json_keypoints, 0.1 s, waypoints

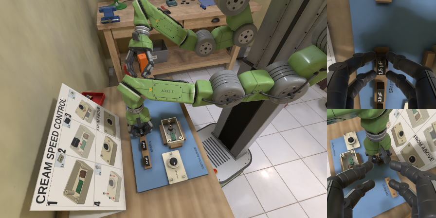R 495 -208 249, 43 56 -70, 79 -61 0, 25, tips 18 -20 146, 18 20 147, -18 20 147, -18 -20 146. L 569 -88 48, 0 0 -100, -96 27 0, 15, tips 19 14 147, 18 -17 147, -18 -16 147, -18 16 147. Base. Camera 669 302 655, -31 -56 -77, -86 50 -2
{"right": {"points": [443.6, -275.6, 333.5, 477.5, -194.3, 249.1, 512.9, -221.4, 249.0], "thumb": [18.1, -20.2, 146.1], "index": [18.4, 20.3, 146.8], "middle": [-18.4, 19.8, 146.7], "ring": [-18.4, -19.6, 146.3]}, "left": {"points": [569.4, -88.3, 168.0, 552.3, -83.2, 48.0, 585.8, -92.8, 47.9], "thumb": [18.5, 14.1, 146.9], "index": [18.4, -16.7, 146.8], "middle": [-18.4, -15.9, 147.0], "ring": [-18.4, 15.6, 146.8]}, "base": [0.0, 0.0, 0.000]}

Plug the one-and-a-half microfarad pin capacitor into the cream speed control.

{"right": {"points": [442.6, -274.5, 333.9, 477.9, -194.2, 249.1, 512.4, -221.5, 249.1], "thumb": [18.8, -20.9, 145.8], "index": [18.4, 20.6, 146.1], "middle": [-18.4, 18.6, 145.7], "ring": [-18.4, -19.3, 146.5]}, "left": {"points": [569.5, -87.8, 168.0, 559.4, -85.2, 48.0, 578.6, -90.8, 48.0], "thumb": [18.5, 10.8, 146.9], "index": [18.4, -11.7, 146.9], "middle": [-18.4, -9.9, 147.0], "ring": [-18.4, 9.6, 146.8]}, "base": [0.5, -0.4, 0.001]}
